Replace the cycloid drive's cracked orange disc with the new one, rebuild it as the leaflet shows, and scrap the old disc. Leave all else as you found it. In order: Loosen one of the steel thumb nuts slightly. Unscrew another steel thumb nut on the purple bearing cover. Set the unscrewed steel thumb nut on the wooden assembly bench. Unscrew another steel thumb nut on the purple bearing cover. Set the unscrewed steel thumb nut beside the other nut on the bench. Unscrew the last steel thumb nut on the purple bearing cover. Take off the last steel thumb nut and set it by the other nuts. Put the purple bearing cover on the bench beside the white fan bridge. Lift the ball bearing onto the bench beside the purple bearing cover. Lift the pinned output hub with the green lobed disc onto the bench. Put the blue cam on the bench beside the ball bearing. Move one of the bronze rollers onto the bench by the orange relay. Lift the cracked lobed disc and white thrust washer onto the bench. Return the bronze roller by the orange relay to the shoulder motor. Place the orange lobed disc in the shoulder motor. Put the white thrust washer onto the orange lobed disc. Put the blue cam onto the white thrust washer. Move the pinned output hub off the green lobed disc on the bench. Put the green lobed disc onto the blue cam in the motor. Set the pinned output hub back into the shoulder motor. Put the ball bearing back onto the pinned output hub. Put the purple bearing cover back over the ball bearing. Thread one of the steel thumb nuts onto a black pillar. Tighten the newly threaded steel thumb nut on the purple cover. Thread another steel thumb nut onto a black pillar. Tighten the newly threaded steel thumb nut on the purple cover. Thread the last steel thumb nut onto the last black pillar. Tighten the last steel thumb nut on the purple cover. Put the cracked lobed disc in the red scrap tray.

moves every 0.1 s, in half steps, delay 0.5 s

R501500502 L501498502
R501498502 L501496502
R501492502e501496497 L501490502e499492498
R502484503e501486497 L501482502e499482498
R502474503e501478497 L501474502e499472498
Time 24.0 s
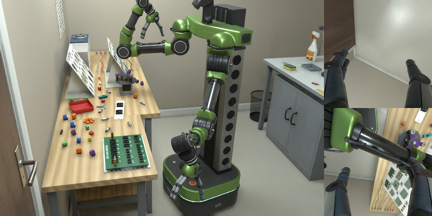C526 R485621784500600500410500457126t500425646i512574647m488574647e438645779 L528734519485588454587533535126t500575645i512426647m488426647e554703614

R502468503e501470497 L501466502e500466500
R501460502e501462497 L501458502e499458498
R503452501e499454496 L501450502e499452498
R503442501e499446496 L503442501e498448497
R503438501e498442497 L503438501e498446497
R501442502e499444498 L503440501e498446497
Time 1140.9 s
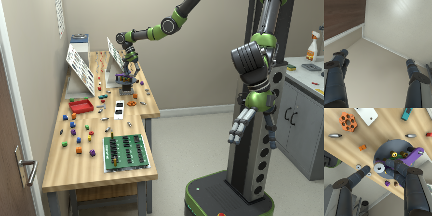C526 R450676746494600503411493545034t500474645i512525647m488525647e514591720 L564618443485588455588533535126t500575645i512426647m488426647e591587538

R502500503500406500500
R501498502500404500500
R499498503501406502500
R499498503501406502500
R501500502503406501500
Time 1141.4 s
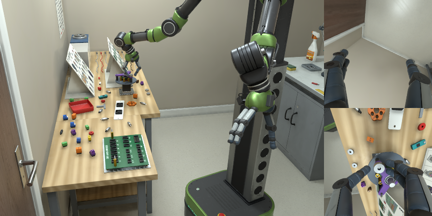C526 R450676746493600498404493474034t500474645i512525647m488525647e515593716 L564618443485588455588533535126t500575645i512426647m488426647e591587538

R500500500503406501500
R500500500501406502500
R498500501500406500500
R499500503500406500500
R501500502500406500500
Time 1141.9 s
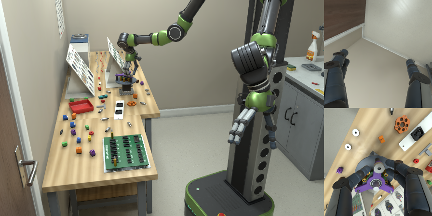C526 R450676747496600494446492416034t500474645i512525647m488525647e522599711 L564618443485588455588533535126t500575645i512426647m488426647e591587538

R500500500499408503500
R497500499499414503500
R498500501501426502500
R498500501500438500500
R500500500500454500500
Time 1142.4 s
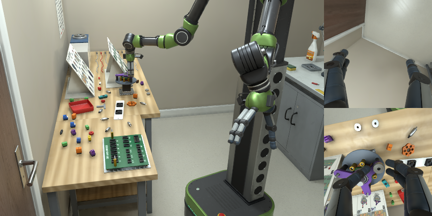C526 R449676746501600493517493402034t500474645i512525647m488525647e532604708 L564618443485588455588533535126t500575645i512426647m488426647e591587538

R500500500498468501500
hold
hold
R503500501500498500500t500500501
hold
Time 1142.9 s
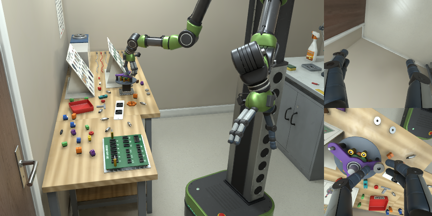C526 R449676746505600495569493428034t500474645i512525647m488525647e539606707 L564618443485588455588533535126t500575645i512426647m488426647e591587538

hold
Rt500504500i500496500m500495500
Rt500506500i500495500m500494500
Rt500506500i500495500m500494500
Rt500506500i500495500m500494500
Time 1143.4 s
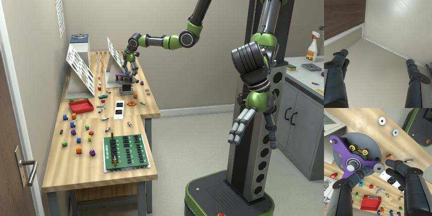C526 R449676746505600495576493436034t500474646i512525647m488525647e540607707 L564618443485588455588533535126t500575645i512426647m488426647e591587538

Rt500506500i500495500m500494500
Rt500506500i500495500m500494500
Rt500502499i500499499m500498499
Rt500505498i500496499m500496498
Rt500509496i500493498m500493497
Rt500512495i500492497m500491496
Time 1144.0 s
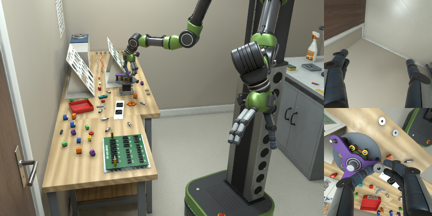C526 R449676746505600495576493436022t500480646i512520647m488519647e540607707 L564618443485588455588533535126t500575645i512426647m488426647e591587538

Ri500492497m500491497
Ri500492497
hold
R503500501500504500500
R503500501500510500500
R504500502500522500500
R504498502500534500500
R505498504500544500500
R505500504500550500500
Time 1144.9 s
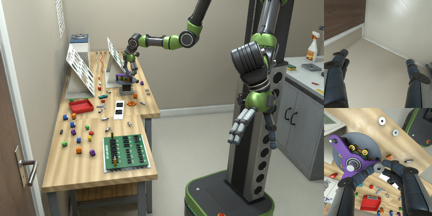C526 R449676746505600495576493436016t500484645i512517646m488516646e540607707 L564618443485588455588533535126t500575645i512426647m488426647e591587538

R504500502500554500500
R504500502500556500500
R504500502500556500500t500509497i500493498m500493498
R505498504500556500500t500510496i500492497m500492497
R505498504500554500500
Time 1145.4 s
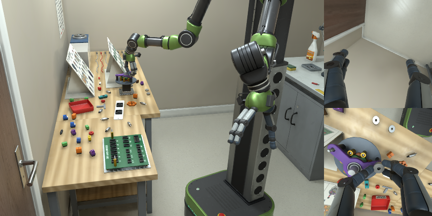C526 R449676746504600494560493420016t500483645i512517646m488516647e539606707 L564618443485588455588533535126t500575645i512426647m488426647e591587538

R507498503500554500500
R506498501500554500500m500491497
R506498501499556498500
R506498501499556498500
R506498501499554498500
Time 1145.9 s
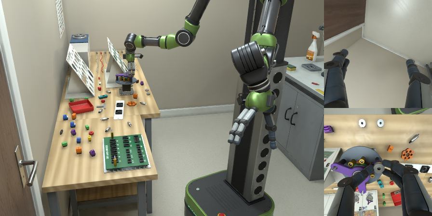C526 R449676746501600493521493403016t500484645i512517646m488516647e534605707 L564618443485588455588533535126t500575645i512426647m488426647e591587538

R506498501502554499500
R506498501500554500500
R506498501499554498500
R506498501499554498500
R504498499499556498500
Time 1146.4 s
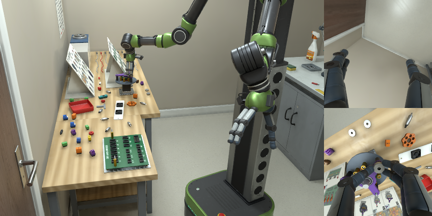C526 R450676747497600493479493403016t500484645i512517646m488516647e529602708 L564618443485588455588533535126t500575645i512426647m488426647e591587538

R504498499500556500500
R504496499500554500500
R504496499500554500500t500506499i500493498m500493498
R506498498499554498500t500507498i500492498m500492497
R506498498497554499500t500509497m500491497
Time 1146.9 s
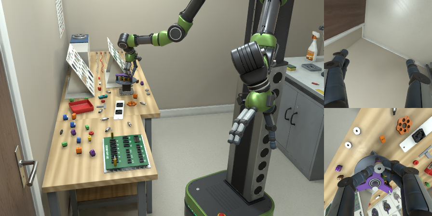C526 R450676747495600495441493420016t500484645i512518646m488516647e523599710 L564618443485588455588533535126t500575645i512426647m488426647e591587538

R506498498497554499500t500510497i500491497
R506498498498556501500
R503498498500556500500i500490497
R503498498500554500500m500490496
R503498498500554500500
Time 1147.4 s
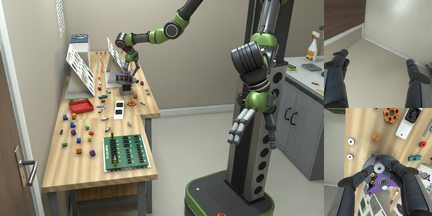C526 R450676746494600498413493452016t500484645i512518646m488516647e518596713 L564618443485588455588533535126t500575645i512426647m488426647e591587538

R503498498498554501500
R503498498498556501500
R503498498498554501500
R503498498498554501500
R502496499498554501500
